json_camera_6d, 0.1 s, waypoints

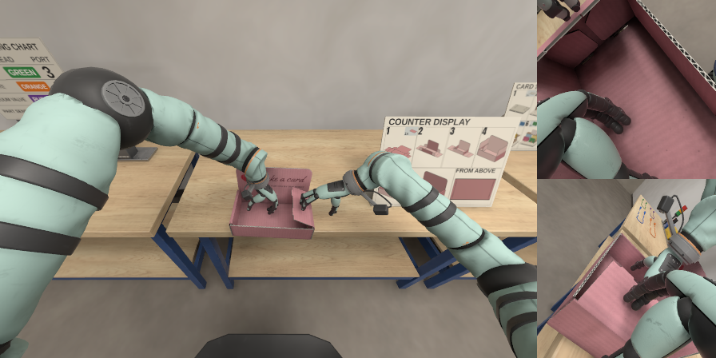R 143 89 519, -13 69 71, -98 -21 3, 69, tips 13 -1 105, 18 80 105, 3 81 105. L -29 101 593, -41 70 58, -89 -19 -41, 60, tips 12 -3 104, 18 -76 105, 3 -76 105. Base. Head 0 37. Camera 1375, 0 -72 -70
{"right": {"position": [0.143, 0.089, 0.519], "rotation": [-0.169, 0.687, -0.707, -0.977, -0.214, 0.025], "gripper": 0.069, "thumb": [0.013, -0.001, 0.105], "index": [0.018, 0.080, 0.105], "middle": [0.003, 0.081, 0.105]}, "left": {"position": [-0.029, 0.101, 0.593], "rotation": [0.173, 0.689, -0.704, -0.894, -0.189, -0.405], "gripper": 0.060, "thumb": [0.012, -0.003, 0.104], "index": [0.018, -0.076, 0.105], "middle": [0.003, -0.076, 0.105]}, "base": [0.000, 0.000, 0.000], "head": [0.002, 0.649]}

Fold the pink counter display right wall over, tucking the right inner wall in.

{"right": {"position": [0.133, 0.090, 0.528], "rotation": [-0.131, 0.693, -0.709, -0.989, -0.145, 0.041], "gripper": 0.061, "thumb": [0.013, 0.003, 0.105], "index": [0.017, 0.076, 0.105], "middle": [0.003, 0.078, 0.106]}, "left": {"position": [-0.031, 0.108, 0.598], "rotation": [0.180, 0.683, -0.707, -0.882, -0.206, -0.424], "gripper": 0.068, "thumb": [0.012, -0.004, 0.105], "index": [0.019, -0.091, 0.102], "middle": [0.004, -0.078, 0.106]}, "base": [0.000, 0.000, 0.000], "head": [0.008, 0.650]}
